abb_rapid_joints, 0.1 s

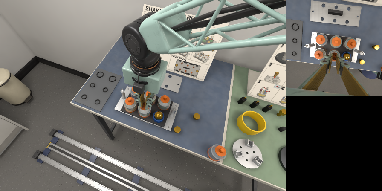R joints 21 41 87 0 53 68, 829 -313 104, 0 0 -100, -100 0 0, 15. Torso joints 59. Base. Camera 713 -27 680, 20 -47 -86, -92 -39 0
MoveAbsJ [21.4,40.8,86.8,0.2,52.6,68.2], vmax, fine, tool0;
g_MoveTo 14.6;
Set_torso [59.0];
Set_base [0.0,0.0,0.0];

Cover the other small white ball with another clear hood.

MoveAbsJ [21.4,41.0,86.9,0.1,52.4,68.3], vmax, fine, tool0;
g_MoveTo 8.8;
